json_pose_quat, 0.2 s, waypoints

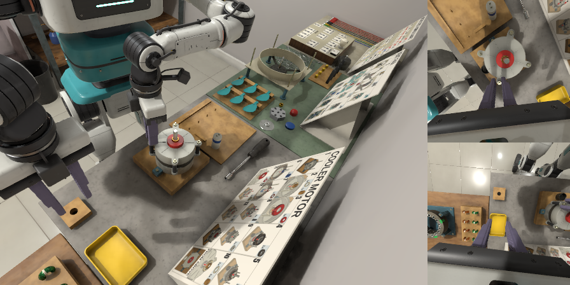R 521 -287 201, 0 0 -100, -13 99 0, 39. L 407 -59 124, 0 0 -100, 98 -22 0, 16. Base. Camera 815 -254 654, -43 48 -76, 62 77 13
{"right": {"position": [0.521, -0.287, 0.201], "rotation": [0.001, -0.065, 0.998, 0.001], "gripper": 0.039}, "left": {"position": [0.407, -0.059, 0.124], "rotation": [0.001, 0.780, 0.625, 0.000], "gripper": 0.016}, "base": [0.000, 0.000, 0.000]}

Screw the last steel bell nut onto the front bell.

{"right": {"position": [0.521, -0.287, 0.200]}, "left": {"position": [0.405, -0.059, 0.123], "rotation": [0.001, 0.602, 0.798, 0.001]}}
